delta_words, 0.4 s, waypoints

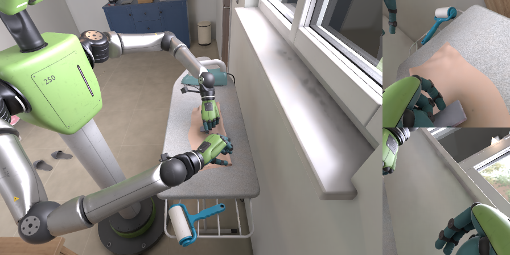R 77 530 429, 67 70 22, 39 -59 70, 24, tips 11 9 125, 23 49 124, 6 49 123, -10 43 56, -22 42 51. L 19 655 664, 1 100 -5, -4 5 100, 15, tips 17 -26 106, 18 -67 108, 7 -45 63, -10 -42 56, -22 -42 51. Camera 1547, -6 69 72, 100 8 0

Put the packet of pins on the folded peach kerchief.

R away 1 open 1t500500500i499501500m500501500r500500499l500500500 L down 2 near 2 tipaway 0 close 15t501496498i501504499m500500500r500499500l500500500
